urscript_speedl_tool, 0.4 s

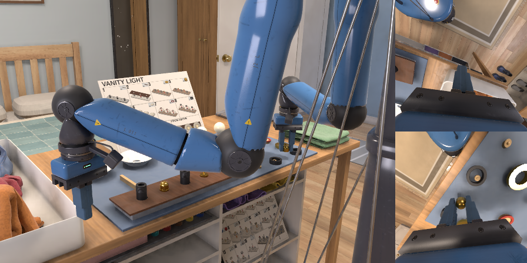R 322 470 1275, 0 100 0, -100 0 3, 24. L -230 390 675, 0 100 0, -61 0 -79, 0. Base. Camera 1319, 0 31 95, 100 0 0

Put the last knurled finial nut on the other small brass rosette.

speedl(in_tool([0.104, 0.143, -0.043, 0.00, 0.00, -2.05]), a=5) # right
rq_move(255) # right
speedl(in_tool([0.000, 0.000, 0.000, 0.00, 0.00, 0.00]), a=5) # left
rq_move(255) # left
set_base([0.000, 0.000, 0.000])
